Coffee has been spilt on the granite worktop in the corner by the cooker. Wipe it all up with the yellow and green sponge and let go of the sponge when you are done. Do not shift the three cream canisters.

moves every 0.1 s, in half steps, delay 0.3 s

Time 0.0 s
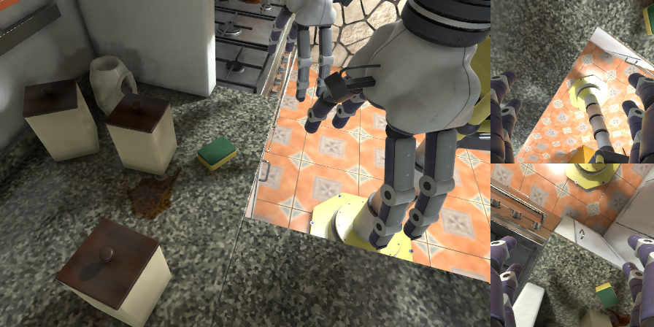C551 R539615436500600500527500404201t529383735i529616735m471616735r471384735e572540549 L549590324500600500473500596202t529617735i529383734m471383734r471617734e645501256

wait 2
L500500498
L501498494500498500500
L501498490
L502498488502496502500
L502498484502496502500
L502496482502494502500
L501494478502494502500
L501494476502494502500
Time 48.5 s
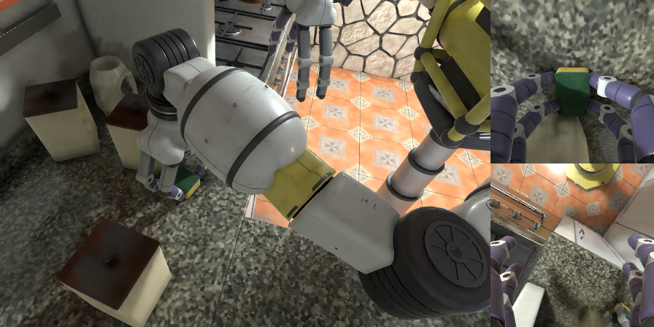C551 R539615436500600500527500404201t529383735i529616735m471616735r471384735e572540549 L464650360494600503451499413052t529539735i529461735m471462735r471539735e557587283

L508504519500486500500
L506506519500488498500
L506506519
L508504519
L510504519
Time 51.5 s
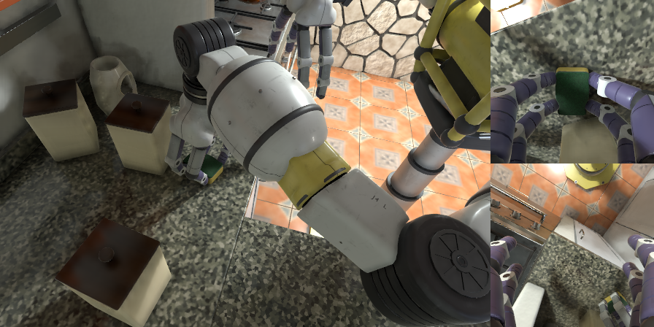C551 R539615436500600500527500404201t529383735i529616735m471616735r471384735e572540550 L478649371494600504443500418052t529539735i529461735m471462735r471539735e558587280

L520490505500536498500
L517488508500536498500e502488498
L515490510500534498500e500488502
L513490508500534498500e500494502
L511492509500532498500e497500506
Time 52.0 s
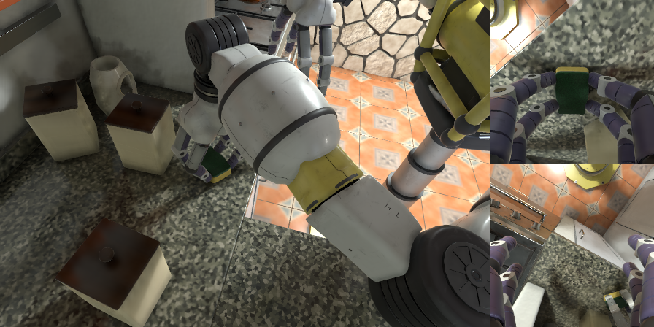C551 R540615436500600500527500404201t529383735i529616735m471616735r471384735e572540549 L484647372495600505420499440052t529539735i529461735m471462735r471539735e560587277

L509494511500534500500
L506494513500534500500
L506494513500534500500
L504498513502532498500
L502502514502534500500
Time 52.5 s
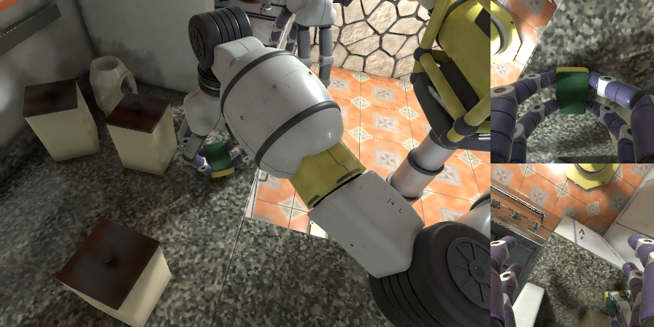C551 R539615436500600500527500404201t529383735i529616735m471616735r471384735e572541549 L487645375498600507405500468052t529539735i529461735m471462735r471539735e560586278

L500504512500534500500
L500506512500534500500
L498506512500532500500
L496510512500534500500
L497510510500534500500
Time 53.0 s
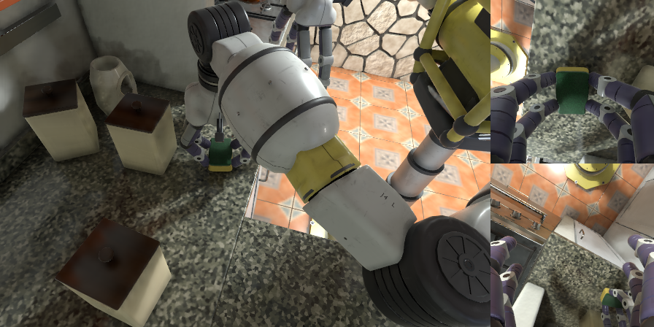C551 R539615436500600500527500404201t529383735i529616735m471616735r471384735e572541549 L489644378500600508400500500052t529539735i529461735m471462735r471539735e558587280

L497510510500534502500
L497508508502534502500
L497508508502534500500
L497508506500532500500
L499510506500532500500
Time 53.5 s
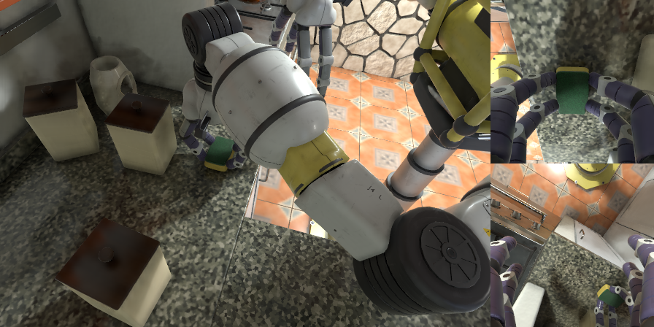C551 R539615436500600500527500404201t529383735i529616735m471616735r471384735e572541549 L488647381503600507405500532052t529539735i529461735m471462735r471539735e557588284

L499508504500530502500
L500506502500526502500
L500506502500522500500
L500506502500518500500
L498504500500514500500
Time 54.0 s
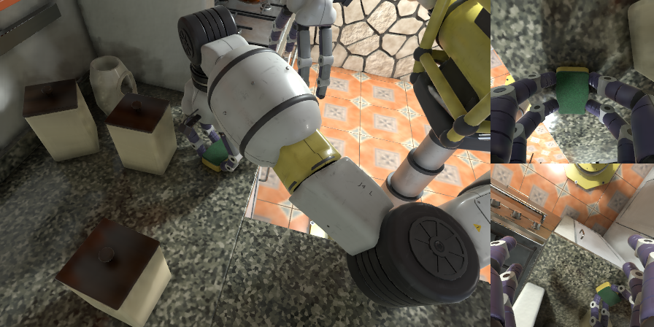C551 R539615436500600500527500404201t529383735i529616735m471616735r471384735e572541549 L488649383505600507419500559052t529539735i529461735m471462735r471539735e555590287

L500504498500508500500
L500504500500504500500
L500502500
hold
hold
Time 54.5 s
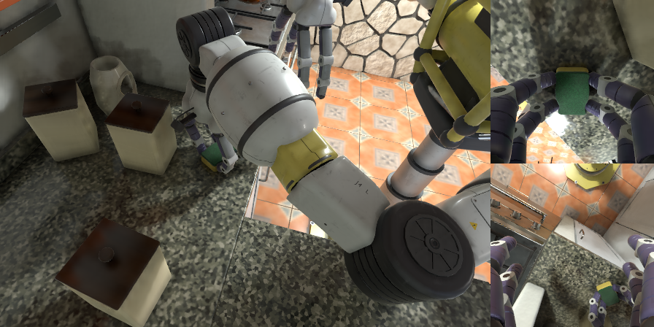C551 R540615436500600500527500404201t529383735i529616735m471616735r471384735e572541549 L488650383506600506429500571052t529539735i529461735m471462735r471539735e555590288

L500502500500502500500
Lt500502500i500498500m500498500r500501500
Lt500510500i500491500m500490500r500509500
Lt500514499i500486499m500485499r500514499
Lt500513499i500487499m500486499r500513499
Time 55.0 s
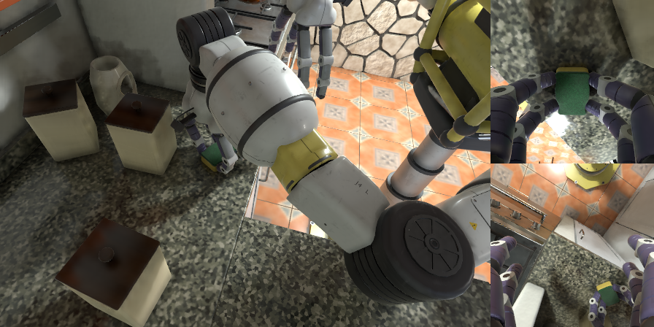C551 R539615436500600500527500404201t529383735i529616735m471616735r471384735e572541549 L488650383506600506430500571052t529539735i529461735m471462735r471539735e555590288

Lt500507500i500493500m500492500
Lt500502500m500497500r500503500
hold
hold
hold
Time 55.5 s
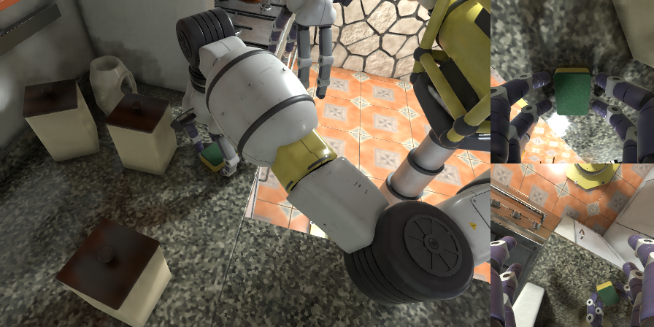C551 R539615436500600500527500404201t529383735i529616735m471616735r471384735e572541549 L488650383506600506430500572083t529555734i529446734m471446735r471554734e555590288

L500496500t500512500i500488500m500488500r500512500
L502490500t500524500i500476500m500476500r500524500
L504478501t500532500i500466500m500467500r500533500
L504470501t500535500i500463500m500464500r500536500
L506462501t500536500i500465500m500466500r500534500
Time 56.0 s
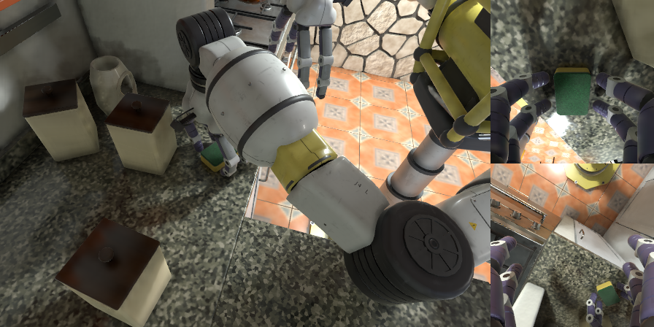C551 R539615436500600500527500404201t529383735i529616735m471616735r471384735e572541549 L488650383506600506430500572089t529558734i529443735m471443735r471557735e555590288

L508456501t500522501i500473499m500473499r500528499e499470504
L510450499t500510500e504452499
L510446497t500506499e506444497
L513446494t500506499e509454493
L511442489t500503499e509462493
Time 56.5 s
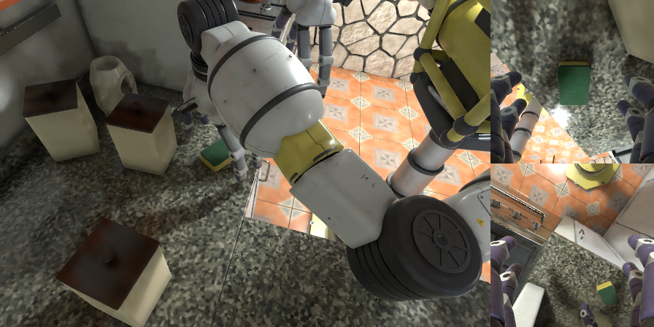C551 R539615436500600500527500404201t529383735i529616735m471616735r471384735e572541549 L489642383506600506430500572198t529612735i529388735m471389735r471611735e555586288

L516444484t500499500e516448486
L521444480e518442484
L525446477e519456480
L528450473e521458477
L530456468e528452469
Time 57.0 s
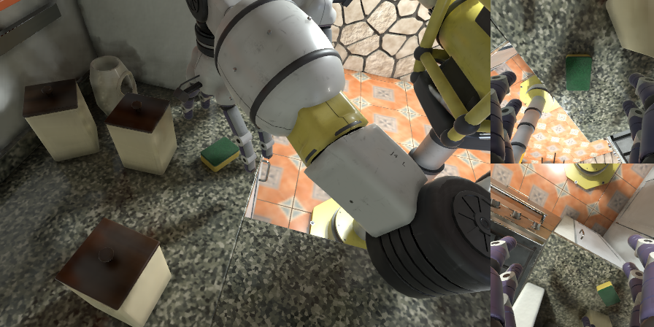C551 R539615436500600500527500404201t529383735i529616735m471616735r471384735e572540549 L492627381506600506430500572202t529618734i529383735m471383734r471617734e558573285

L533458464e528460467
L537464462
L535472462
L533478464
L532480468
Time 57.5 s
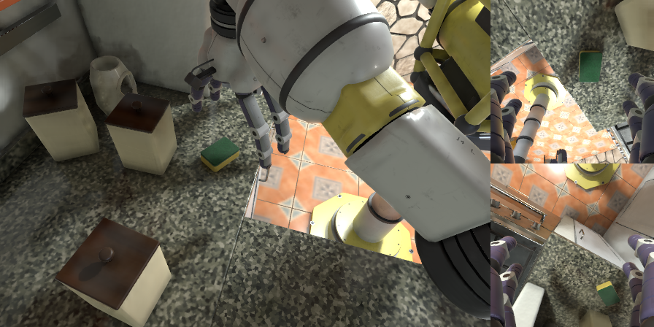C551 R540615436500600500527500404201t529383735i529616735m471616735r471384735e572540549 L500615374505600506430499572202t529617734i529383735m471384734r471617734e565561278

L530486470
L524490473e521482478
L515494480e520476484
L510496487e513480492
Le506488497
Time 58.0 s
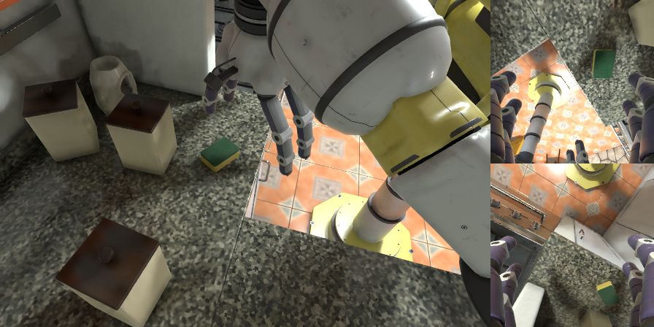C551 R539615436500600500527500404201t529383735i529616735m471616735r471384735e572540550 L509609365505600506430499572202t529617734i529383735m471383734r471617734e571560268

hold
hold
hold
hold
hold
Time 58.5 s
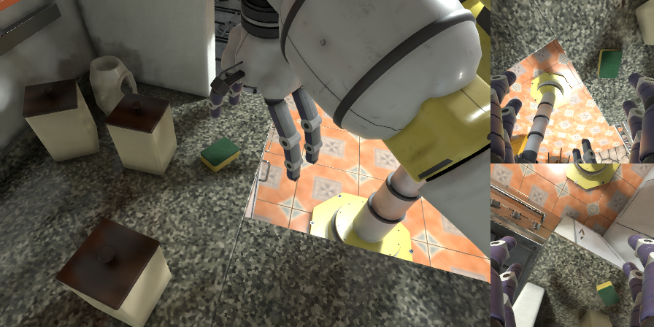C551 R539615436500600500527500404201t529383735i529616735m471616735r471384735e572540549 L511608362506600506430500572202t529617734i529383735m471383734r471617734e575556265

hold
hold
hold
hold
hold
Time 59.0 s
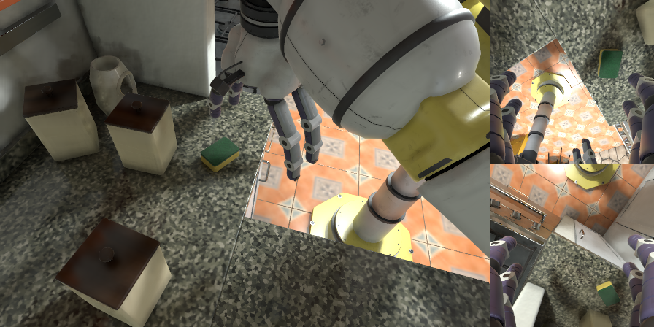C551 R539615436500600500527500404201t529383735i529616735m471616735r471384735e572540549 L511608362506600506430500572202t529617734i529383735m471383734r471617734e575556266

hold
hold
hold
hold
hold
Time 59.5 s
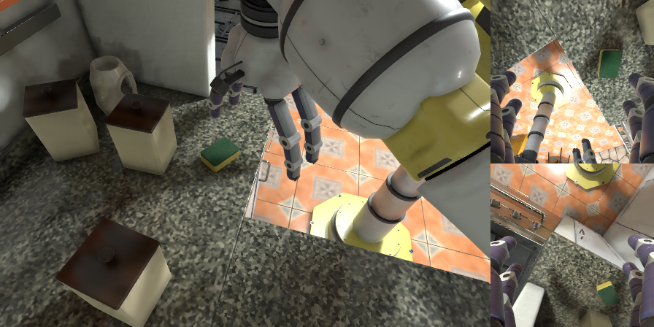C551 R539615436500600500527500404201t529383735i529616735m471616735r471384735e572540549 L511608362506600506430500572202t529617734i529383735m471383734r471617734e575556266

hold
hold
hold
hold
hold
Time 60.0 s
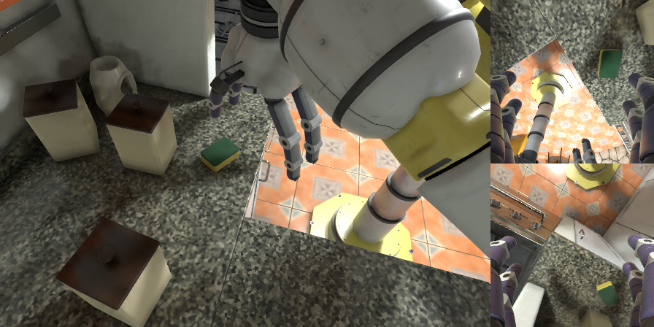C551 R539615436500600500527500404201t529383735i529616735m471616735r471384735e572540549 L511608362506600506430500572202t529617734i529383735m471383734r471617734e575556266

done
